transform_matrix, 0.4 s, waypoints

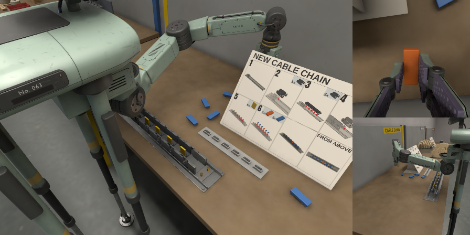R 787 -190 97, 2 0 -100, 10 100 0, 21. Base. Camera -38 -584 643, 47 57 -67, 74 -67 -4
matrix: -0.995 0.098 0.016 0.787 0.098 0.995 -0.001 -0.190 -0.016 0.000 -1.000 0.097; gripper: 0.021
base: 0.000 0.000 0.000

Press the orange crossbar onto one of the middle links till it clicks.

matrix: -0.999 0.049 0.008 0.675 0.049 0.999 0.001 -0.086 -0.007 0.002 -1.000 0.097; gripper: 0.000
